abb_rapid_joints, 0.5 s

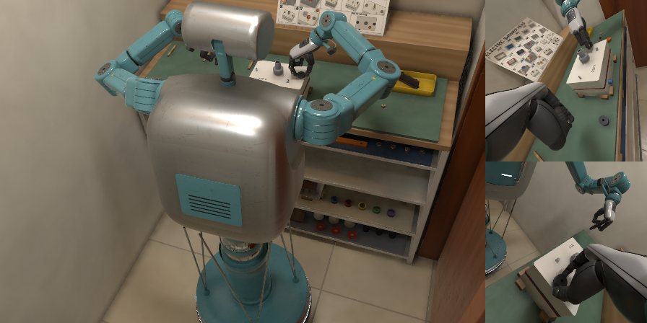R joints 86 28 -71 78 105 -77 -54, 532 -75 935, -1 0 -100, -17 99 0, 14, tips 16 26 125, 15 66 125, 6 44 69. L joints 61 58 -39 116 76 -76 5, 497 234 964, 0 0 -100, -74 67 0, 0, tips 21 -44 80, 17 -48 125, 7 -43 75. Torso joints 251. Base. Camera -765 -413 1984, 60 29 -74, 32 -94 -10
T_ROB_R: MoveAbsJ [86.5,27.7,-71.1,77.7,105.2,-77.1,-54.0], vmax, fine, tool0;
T_ROB_R: g_MoveTo 13.7;
T_ROB_R: Set_thumb [15.8,26.4,124.7];
T_ROB_R: Set_index [14.9,66.2,125.4];
T_ROB_R: Set_middle [6.5,44.1,68.7];
T_ROB_L: MoveAbsJ [61.4,58.0,-39.3,116.4,75.7,-76.0,5.1], vmax, fine, tool0;
T_ROB_L: g_MoveTo 0.0;
T_ROB_L: Set_thumb [21.1,-44.1,80.3];
T_ROB_L: Set_index [17.1,-48.3,124.7];
T_ROB_L: Set_middle [6.6,-43.1,74.6];
Set_torso [250.8];
Set_base [0.0,0.0,0.0];

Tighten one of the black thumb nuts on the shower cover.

T_ROB_R: MoveAbsJ [86.4,27.8,-71.1,77.8,105.1,-77.0,-54.0], vmax, fine, tool0;
T_ROB_R: g_MoveTo 7.4;
T_ROB_R: Set_thumb [-2.5,31.8,123.8];
T_ROB_R: Set_index [32.9,61.5,124.4];
T_ROB_R: Set_middle [6.5,44.1,69.7];
T_ROB_L: Set_thumb [20.6,-44.6,79.9];
T_ROB_L: Set_index [16.9,-48.2,125.0];
T_ROB_L: Set_middle [6.6,-43.1,74.5];
